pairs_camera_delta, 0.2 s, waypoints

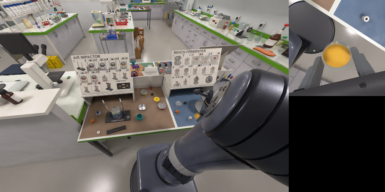R 322 116 554, 0 66 75, 57 -62 54, 53. Base. Head -6 49. Camera 751, 0 -66 -75

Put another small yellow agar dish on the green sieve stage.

position x=+0 y=+0 z=-1 rotation rx=+0.1 ry=+0.0 rz=+0.0 grip=-4 | base forward=+0 left=+2 turn_left=+0.0
